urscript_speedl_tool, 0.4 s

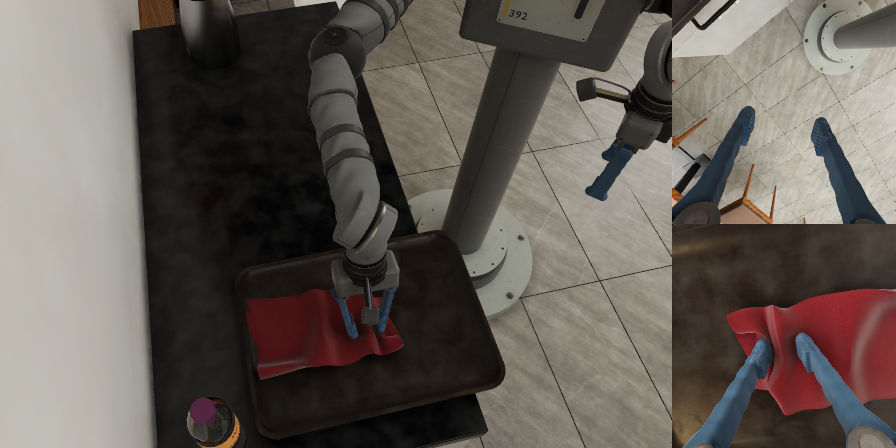R 53 938 380, 4 98 -21, -98 -1 -22, 31. L 449 762 576, 0 100 0, 52 0 86, 71. Camera 1865, 0 85 53, 100 0 0

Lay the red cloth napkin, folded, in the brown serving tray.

speedl(in_tool([0.002, -0.064, -0.001, 0.00, -0.01, -0.02]), a=5) # right
rq_move(127) # right
speedl(in_tool([0.000, 0.000, 0.000, 0.00, 0.00, 0.00]), a=5) # left
rq_move(108) # left
